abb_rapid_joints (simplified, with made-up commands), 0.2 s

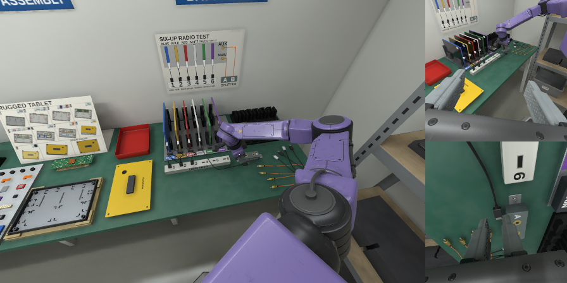R joints 63 80 92 101 35 101 -66, 395 -502 867, -18 -33 -93, 88 -47 0, 22. L joints 149 108 40 127 -14 -76 128, 383 217 1187, 13 -95 -29, -98 -8 -18, 94. Torso joints 819. Base. Head -42 47. Camera 109 -54 1534, 51 -46 -73, -67 -74 0
T_ROB_R: MoveAbsJ [62.7,80.1,91.8,101.4,34.9,101.4,-66.3], v10, fine, tool0;
T_ROB_R: g_MoveTo 21.7;
T_ROB_L: MoveAbsJ [149.1,107.9,40.5,127.3,-14.1,-76.4,128.1], v10, fine, tool0;
T_ROB_L: g_MoveTo 94.0;
Set_torso [818.6];
Set_base [0.0,0.0,0.0];
Set_head [-42.3,46.9];

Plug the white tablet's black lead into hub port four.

T_ROB_R: MoveAbsJ [61.3,77.1,91.0,98.4,35.3,99.1,-63.9], v80, fine, tool0;
T_ROB_R: g_MoveTo 18.7;
T_ROB_L: MoveAbsJ [149.1,107.8,40.4,127.3,-14.0,-76.4,128.1], v10, fine, tool0;
Set_base [-0.1,0.0,0.0];
